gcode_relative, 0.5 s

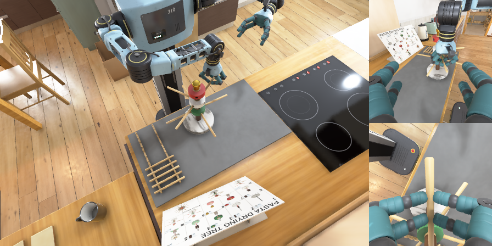R 355 115 197, 2 1 -100, 86 50 2, 5, tips 19 -11 107, 19 10 108, -19 10 108, -19 -10 108. L 320 333 347, 41 -87 -27, -91 -42 -4, 100, tips 19 58 131, 19 -58 131, -19 -58 131, -19 58 131. Base. Camera 886 -229 939, -46 14 -88, 44 89 -9

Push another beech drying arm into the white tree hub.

T1 G91 G1 X0.6 Y-2.3 Z0.3 A0.0 B0.0 C0.0 S0.0
T2 G91 G1 X0.0 Y0.0 Z0.0 A0.0 B0.0 C0.0 S99.9
